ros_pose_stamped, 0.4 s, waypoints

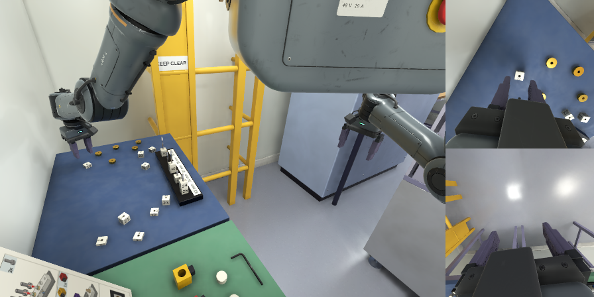R 300 -341 160, 0 0 -100, -87 -50 0, 94. L 444 693 73, 9 11 -99, 78 -62 0, 40. Base. Camera -340 197 538, 86 -8 -50, -7 -100 3
right_pose: {position: {x: 0.3002, y: -0.3408, z: 0.1601}, orientation: {x: -0.866, y: 0.500, z: 0.000, w: 0.001}}
right_gripper: {position: 0.0940}
left_pose: {position: {x: 0.4438, y: 0.6931, z: 0.0732}, orientation: {x: -0.898, y: -0.435, z: -0.063, w: 0.030}}
left_gripper: {position: 0.0402}
base: {forward: 0.0000, left: 0.0000, turn_left: 0.000}

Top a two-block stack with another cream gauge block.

right_pose: {position: {x: 0.3001, y: -0.3406, z: 0.1356}, orientation: {x: -0.866, y: 0.500, z: 0.000, w: 0.001}}
left_pose: {position: {x: 0.4439, y: 0.6936, z: 0.0458}, orientation: {x: -0.897, y: -0.436, z: -0.063, w: 0.031}}
